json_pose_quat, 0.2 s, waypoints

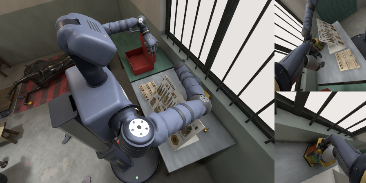R 605 -24 954, -1 -6 -100, 72 -69 4, 13, tips 15 31 124, 24 59 125, 6 61 125, -10 42 56, -22 41 51. L 471 296 1128, 0 -7 -100, -1 100 -7, 7, tips 16 -31 125, 16 -62 126, 7 -44 74, -10 -40 66, -21 -39 60. Base. Camera 52 -373 1733, 21 57 -79, 85 -51 -14
{"right": {"position": [0.605, -0.024, 0.954], "rotation": [0.026, 0.919, 0.394, -0.014], "gripper": 0.013, "thumb": [0.015, 0.031, 0.124], "index": [0.024, 0.059, 0.125], "middle": [0.006, 0.061, 0.125], "ring": [-0.010, 0.042, 0.056], "little": [-0.022, 0.041, 0.051]}, "left": {"position": [0.471, 0.296, 1.128], "rotation": [0.001, -0.003, 0.999, -0.034], "gripper": 0.007, "thumb": [0.016, -0.031, 0.125], "index": [0.016, -0.062, 0.126], "middle": [0.007, -0.044, 0.074], "ring": [-0.010, -0.040, 0.066], "little": [-0.021, -0.039, 0.060]}, "base": [0.000, 0.000, 0.000]}

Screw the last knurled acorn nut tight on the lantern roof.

{"right": {"position": [0.606, -0.025, 0.954], "rotation": [0.027, 0.918, 0.394, -0.015], "gripper": 0.000, "thumb": [0.018, 0.047, 0.120], "index": [0.023, 0.052, 0.123], "middle": [0.006, 0.054, 0.122], "ring": [-0.010, 0.043, 0.056], "little": [-0.021, 0.041, 0.051]}, "left": {"gripper": 0.006, "thumb": [0.016, -0.030, 0.125], "index": [0.017, -0.063, 0.126], "little": [-0.021, -0.039, 0.059]}}
